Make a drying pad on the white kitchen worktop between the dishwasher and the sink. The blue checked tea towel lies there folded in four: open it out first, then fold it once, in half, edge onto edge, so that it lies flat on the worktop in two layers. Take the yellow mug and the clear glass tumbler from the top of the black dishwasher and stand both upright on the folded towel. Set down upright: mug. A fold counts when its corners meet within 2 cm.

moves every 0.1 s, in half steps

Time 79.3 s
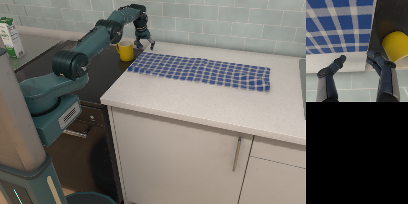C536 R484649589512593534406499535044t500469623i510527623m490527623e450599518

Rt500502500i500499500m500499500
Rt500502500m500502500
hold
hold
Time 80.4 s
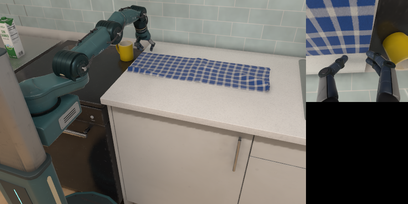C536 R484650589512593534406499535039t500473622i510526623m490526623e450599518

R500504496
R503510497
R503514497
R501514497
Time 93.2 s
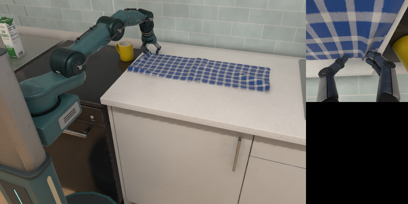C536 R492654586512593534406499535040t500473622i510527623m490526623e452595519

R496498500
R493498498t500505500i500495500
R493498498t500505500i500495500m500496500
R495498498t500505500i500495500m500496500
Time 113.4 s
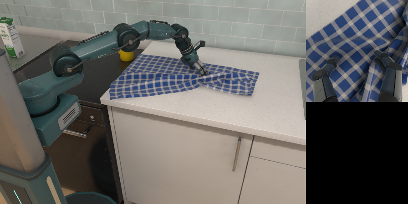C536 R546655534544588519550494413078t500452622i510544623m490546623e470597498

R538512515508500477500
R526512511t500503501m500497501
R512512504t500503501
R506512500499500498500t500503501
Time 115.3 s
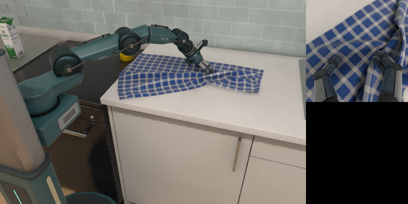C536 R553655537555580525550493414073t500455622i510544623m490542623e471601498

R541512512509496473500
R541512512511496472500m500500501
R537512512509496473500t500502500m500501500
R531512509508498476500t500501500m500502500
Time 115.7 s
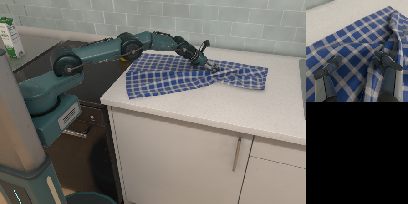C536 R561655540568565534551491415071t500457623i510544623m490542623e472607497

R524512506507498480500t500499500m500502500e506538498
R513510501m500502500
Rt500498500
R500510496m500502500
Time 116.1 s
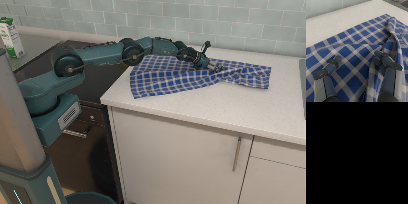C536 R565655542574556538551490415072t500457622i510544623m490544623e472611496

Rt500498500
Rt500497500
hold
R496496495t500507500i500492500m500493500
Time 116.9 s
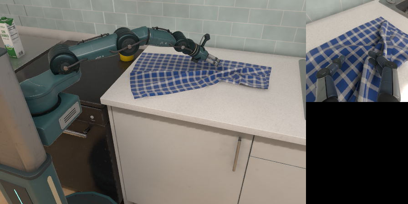C536 R561644537571562534550490414048t500467622i510529623m490531623e469601497

R468462444485510529500t500504500i500495500m500495500
R471482441482512532500t500504500i500496500m500495500
R471488441483512534500t500505500
R471490441483512534500t500505500
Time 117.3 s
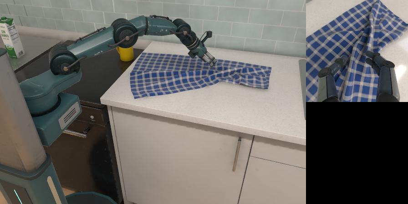C536 R555641525556580521546491412038t500472622i510525623m490525623e468591494

R471490441483512534500t500504499i500497499m500496499
R470490439485512534500t500514496i500488497m500488497
R469492435484514532500t500503500i500498500m500497500
R471502441487512528500t500498501i500503501m500503501
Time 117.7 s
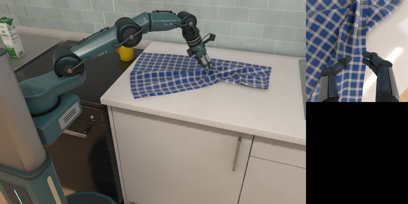C536 R549640512537593507540491409024t500480621i510519622m490518622e472589490

R478518459491508521500
R485522478494504513500
R492514490m500502500
hold
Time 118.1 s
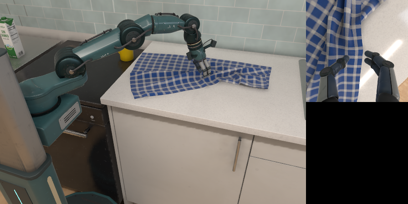C536 R546643508530595503538491408033t500476622i510523623m490523623e475590487

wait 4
R496498501
hold
hold
hold
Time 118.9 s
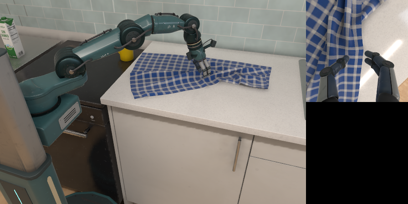C536 R546643508530595503538491408033t500476622i510523623m490524623e475590488

R493526503497502503500t500502500i500499500m500498500
R490552506495502504500t500510497i500492498m500492498
R493542505t500503499i500497499m500497499
Rt500511497i500491498m500490498
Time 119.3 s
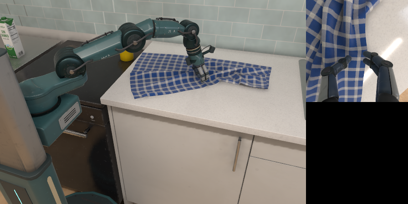C536 R545651509528596500538489408023t500481620i510519622m490519622e475594489

Rt500497502i500502501m500502501
R497496499500500500500
R497498499
hold
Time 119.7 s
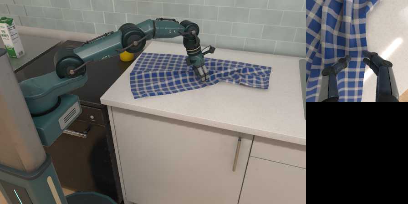C536 R545651509528596500537489408026t500479622i510520623m490520623e475594489

R496500500
R496508500
R497516499
R499518498
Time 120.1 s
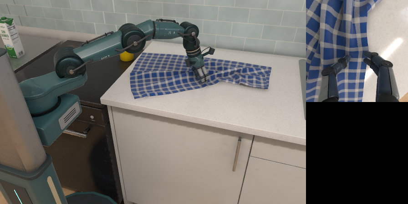C536 R545653509528596500538489408027t500479622i510521623m490521623e475595489

R499516498
R497508499
hold
R497504499499500503500
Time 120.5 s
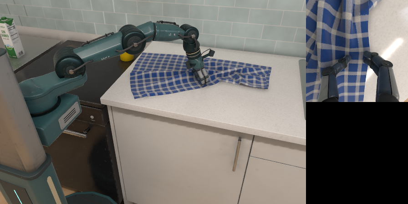C536 R545655509528596500537490408027t500479622i510521623m490521623e475596489

hold
Rt500498500
hold
Rt500498501
hold
Rt500497501
R497504497t500497501
R497506497
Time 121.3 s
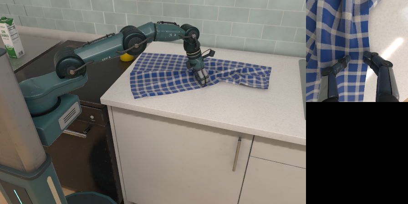C536 R545655509527596500538490408027t500479622i510521623m490521623e476596489

hold
hold
Rt500497501
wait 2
R497506499497500499500t500503501i500496500m500495500
Rt500504500
Ri500496500m500495500
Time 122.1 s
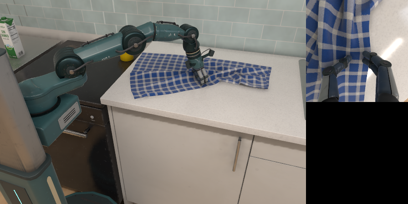C536 R545655510528596500538489408021t500482622i510518623m490517623e476596489

R498506494497500499500t500504500i500496500m500495500
R498506494496500500500i500496500m500495500
Ri500496500m500495500
R500506494496502500500t500504501i500496500m500495500
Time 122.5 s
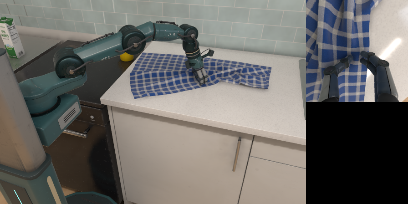C536 R545655510528596499538488408014t500484622i510514623m490513623e475596490

Ri500496500m500495500
R499506496497500499500t500504500i500496500m500495500
Rt500505500i500496500m500494500
Ri500496500m500494500
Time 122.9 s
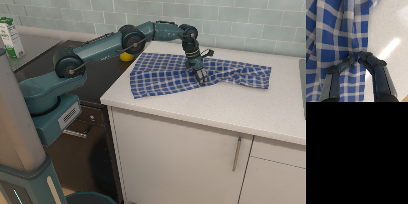C536 R545655509529596497537486408004t500489622i510509623m490507623e475596490

R499506498498500501500t500504500i500495500m500495500
Rt500505500i500495500m500501500
Rt500505500i500495500
Rt500505500i500495500
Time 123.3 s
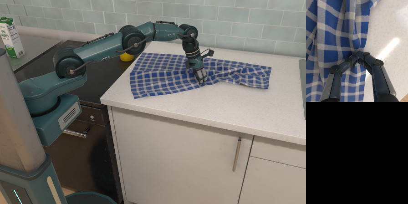C536 R545655509529596496537485408000t500493622i510505623m490506623e475596490

Rt500505500i500494500
Rt500501499i500497499
Rt500512494i500489495m500490497
Rt500522486i500481489m500482491
Rt500528480i500476485m500478487
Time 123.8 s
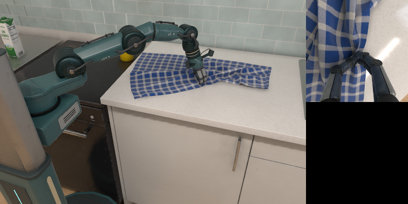C536 R545655509529596496537485408000t500495622i510504624m490505622e475596490

Rt500527481m500479489
hold
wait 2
R498476494507504502500
R498446490517508504500
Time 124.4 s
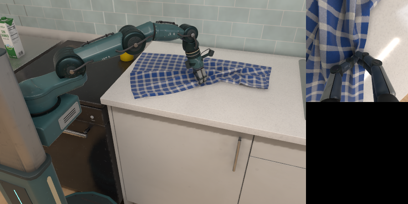C536 R545653509528596498536487408000t500496622i510503623m490504622e475595490

R498418484523510504500t500524484i500480488m500482490
R495410482525512503500t500519489i500484492m500487494e497462471
R494438490516508502500t500513494i500489495m500492497
Rt500516491i500487493m500490495
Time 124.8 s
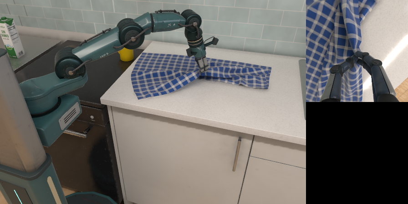C536 R545638507527596510530502405000t500495622i510503624m490504622e475588484

Rt500515492i500487493m500490495
Rt500513493i500488494m500491496
hold
hold
hold
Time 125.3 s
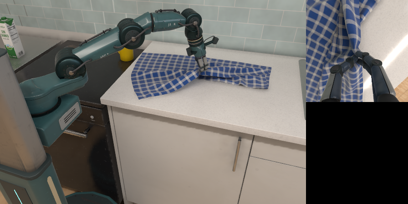C536 R545638507526596510530502405000t500495622i510503624m490504622e475588484

R489462483502504499500
R481430462503510501500
R470428445499516509500
R465452432496520517500t500515492i500487493m500490495
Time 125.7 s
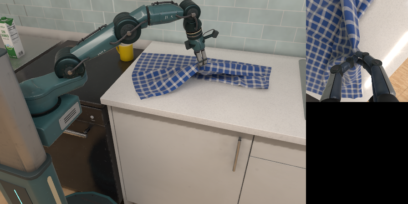C536 R542627500525597509523503403000t500495622i510504624m490504622e472581481

R468486427494522524500t500517490i500485492m500488494
R468516429493522526500t500520488i500483491m500486493
R470538432494520528500t500522486i500481489m500484492
R471552436494520524500t500521487i500482490m500485492
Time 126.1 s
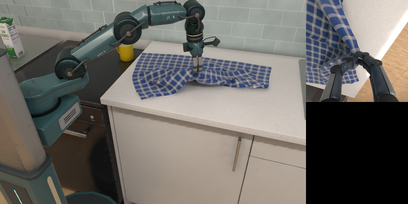C536 R535629485508600502507502400000t500496622i510503624m490504622e474580475

R471564441496520517500t500515492i500487493m500490495
R470570445498520507500
R474572450500518500500
R477568457500516500500t500517490i500485492m500489494
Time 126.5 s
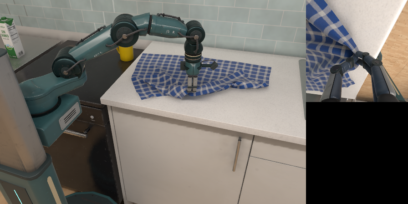C536 R530644474501600501493501400000t500496622i510504624m490504622e472580471

R483556468498512501500t500520488i500483491m500487493e493514494
R490542478498508501500t500519489e497516497
R494522490t500513493i500488494m500492496e497510499
hold
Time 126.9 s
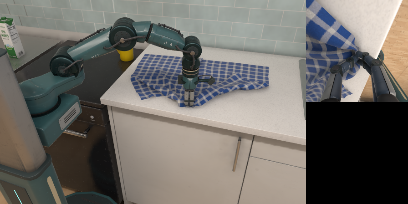C536 R528654469500600500486500401000t500496622i510504624m490504622e472583470

hold
R497498499
hold
Ri500488494
Rt500503497i500497497m500500499
Rt500486500i500515500m500516501
Rt500475501i500524500m500523501
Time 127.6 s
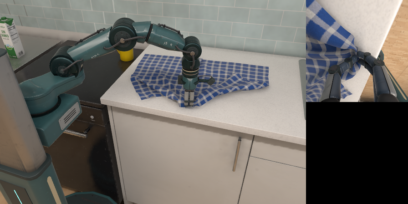C536 R528654469500600500486500401000t500493621i510506623m490508622e472583470

Rt500473501i500524500m500524501
Ri500518499
Rt500492499i500509499
Ri500504500
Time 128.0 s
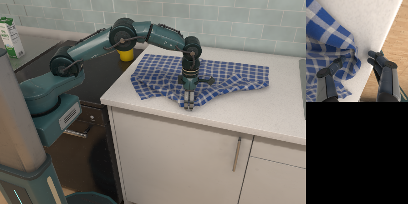C536 R528654469500600500486500401049t500467622i510531623m490531623e472583470

hold
hold
R497494499
R497472499
R497446503
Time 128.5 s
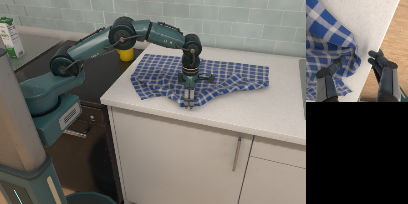C536 R528651469500600500486500401050t500467622i510532623m490531623e471582470

R490432525501494497500
R481434550502486495500
R474456577502478493500
R469480593502474493500
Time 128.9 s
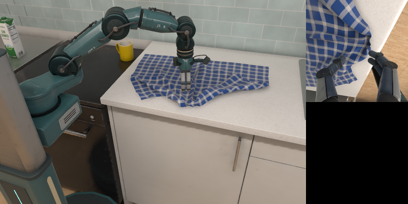C536 R524639481504600501498501400050t500467622i510532623m490531623e466575476

R469494602502472493500
R467500603502472493500
R468500600502472493500
R467500598502472493500
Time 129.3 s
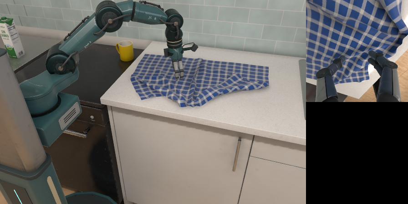C536 R518639503509600503519502402050t500467622i510532623m490531623e458573487

R468502600502470493500
R468502600501470491500
R469502602503472490500
R468500600503472492500
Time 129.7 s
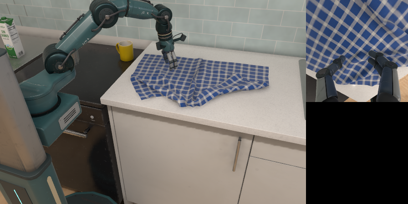C536 R511639526514599507540501408050t500467622i510532623m490531623e452573497

R468500600502472493500
R468502600502472493500
R470502600503472492500
R470502600503472492500
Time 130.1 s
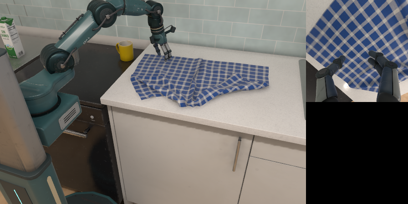C536 R505640548517598511558499418050t500467622i510532623m490531623e448576507

R470502600502472493500
R469506598502472493500
R474524589503474492500
R477544575504478494500
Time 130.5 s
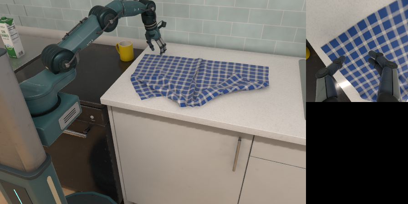C536 R498644568520597515573496431050t500467622i510532623m490531623e447585517

R487556544503488497500
R493558516
R498546501502498499500
R499528498
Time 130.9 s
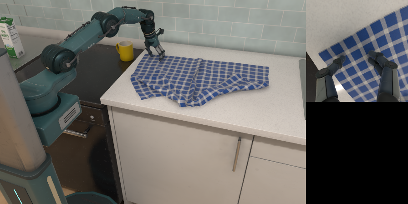C536 R497655572520597517575496434050t500467622i510532623m490531623e447592520

R499514496
hold
hold
R505508513505502496500t500500501
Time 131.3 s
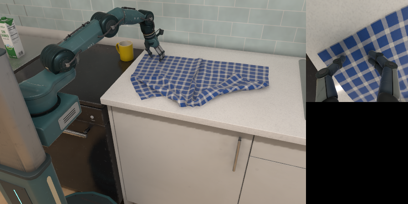C536 R497655573521596517575495434050t500468622i510532623m490532623e447592521

R509508529511504489500
R508508538511504485500
R507508536511504485500
R505508524t500497501
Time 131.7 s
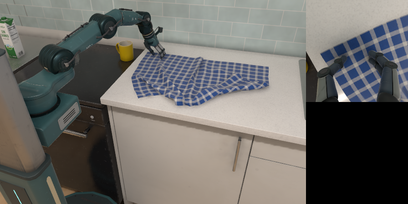C536 R499655580530592524573494432047t500470622i510532623m490533623e445594523

R504508509503502497500
Rt500495501m500498500
hold
Rt500495501
Rt500494501m500497501
R502498499
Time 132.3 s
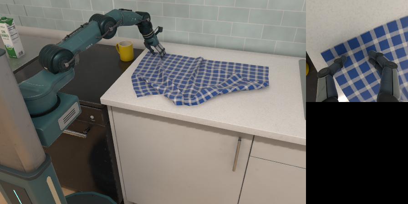C536 R499655580531592525573494432048t500469622i510532623m490533623e445594523

R502472499t500494501
R499442492t500495500m500498500
R494420468499504503500t500501499m500500499e486452486
R487424443497510508500t500503499m500501499
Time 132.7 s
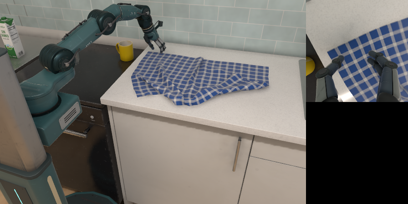C536 R499645578531592524572494431052t500464623i510532623m490530624e443588521

R481450417495514510500
R478476399494518513500t500502500
R477488391492520514500m500501500
R479494390491520514500
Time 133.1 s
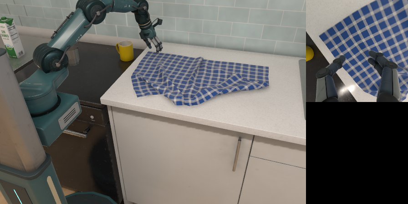C536 R495638559525595518564497423050t500467622i510532623m490531623e437574512

R479498390491520516500
R477498391493520516500
R477496391493518516500
R477496391491518516500
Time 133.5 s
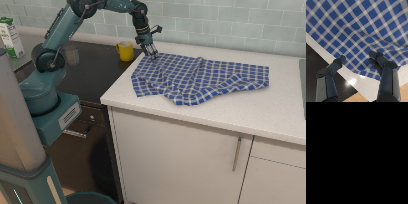C536 R490637536517598510552500415050t500467622i510532623m490531623e433565502

R479498390491520514500
R479498390491520514500
R479500390493520516500
R481506394493518516500
